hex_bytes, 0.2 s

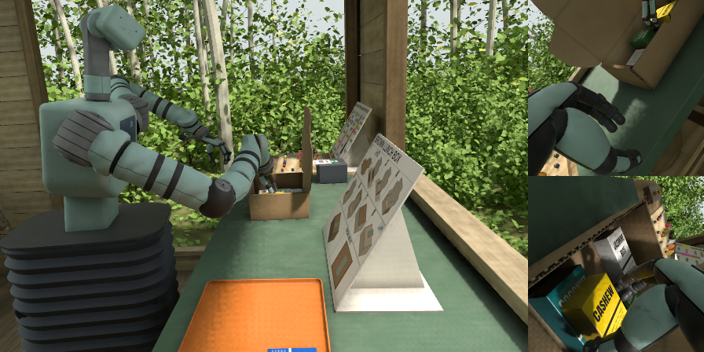R 10 376 1290, 34 94 0, 0 0 100, 59, tips 13 3 104, 18 75 106, 4 74 105. L -186 322 1587, 16 98 -6, -93 17 33, 32, tips 13 -17 105, 17 -62 106, 4 -62 105. Base. Camera 434, -1 24 97, 100 6 0

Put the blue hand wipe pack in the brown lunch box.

7D47F87878008008004498008008008008008008008008008008008008008008009A9800800800800800800800800800800800800
